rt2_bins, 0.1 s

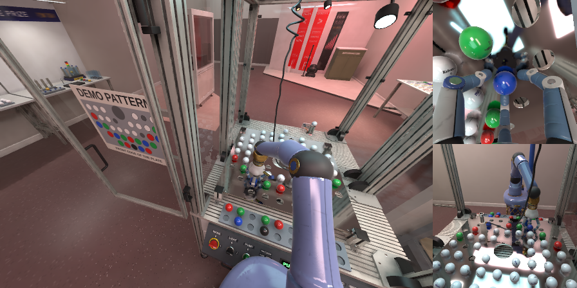R 592 156 75, 1 0 -100, -49 87 0, 51, tips 0 -34 146, 29 17 146, -29 16 146. Base. Head 20 39. Camera 21 181 778, 73 27 -63, 34 -94 0

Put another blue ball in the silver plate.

0 128 128 129 128 128 128 159 128 128 128 128 128 128 128 128 128 128 128 128 128 128
